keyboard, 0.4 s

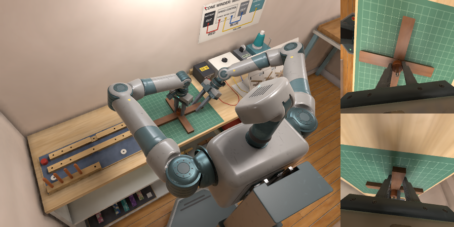R 181 1081 873, -57 77 -30, 47 0 -88, 39. L 81 1066 820, 0 100 0, -77 0 64, 34. Base. Camera 1101, 2 80 60, 100 -3 0

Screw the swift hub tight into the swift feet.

R> x7 L> z16
